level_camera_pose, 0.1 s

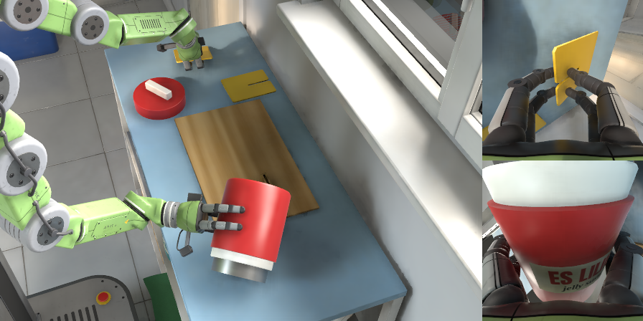R -1 1047 790, 98 -5 -18, 14 85 50, 126, tips 18 -78 144, 18 77 144, -18 76 145, -18 -77 144. L -152 1116 1485, 9 84 54, -13 -53 84, 14, tips 18 14 147, 18 -16 146, -18 -16 147, -18 13 146. Base. Camera 1169, -1 73 68, 100 1 0
R500762448598495482514585550126t500500500i500500500m500500500r500500500 L462779621509584554487447584014t500500500i500500500m500500500r500500500 B500500500

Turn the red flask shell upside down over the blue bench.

R498758443598493481518575564124t500518505i500453507m500450506r500539507 L462783619509584553487448585048t500518499i500485500m500482499r500516501
